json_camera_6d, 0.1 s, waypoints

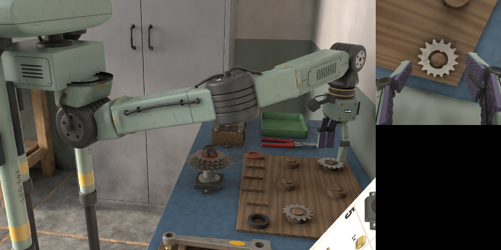R 388 65 1018, 0 94 34, -11 -33 94, 79. Base. Camera 459, 0 -94 -34
{"arm": {"position": [0.388, 0.065, 1.018], "rotation": [-0.994, 0.033, -0.108, -0.113, -0.334, 0.936], "gripper": 0.079}, "base": [0.000, 0.000, 0.000]}

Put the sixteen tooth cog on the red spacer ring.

{"arm": {"position": [0.387, 0.081, 1.023], "rotation": [-0.994, 0.036, -0.106, -0.112, -0.334, 0.936], "gripper": 0.079}, "base": [0.000, 0.000, 0.000]}
